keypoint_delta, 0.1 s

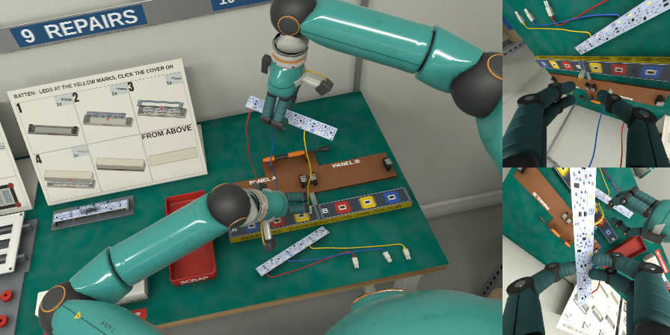R -5 612 637, -13 99 7, -45 1 -89, 16, tips 0 -20 130, 12 15 130, -12 10 131. L -3 779 544, 41 76 50, -91 39 16, 31, tips 0 25 144, 12 -23 146, -12 -24 146. Base. Camera 910, -8 76 64, 99 10 0

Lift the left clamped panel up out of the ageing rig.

R498500498492501489505500517t500505498i500493495m500496499 L507500501490504500506498499t500504501i500496501m500496501 B500500500
